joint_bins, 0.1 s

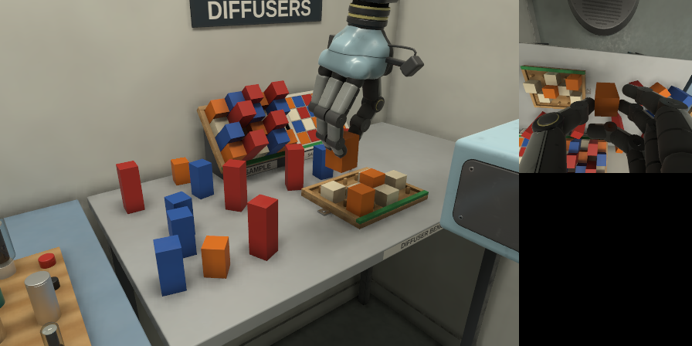R joints 9 14 16 145 -12 14 -75, 468 47 1083, 14 3 -99, -5 100 3, 34, tips 0 -29 176, 30 37 178, 0 29 179, -30 -17 149. Torso joints 655. Base. Camera 22 512 1286, 77 -50 -40, -55 -83 -2

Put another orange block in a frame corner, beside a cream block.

141 132 129 127 131 126 114 33 128 128 128 128 128 128 128 128 128 128 128 128 128 128 128 128
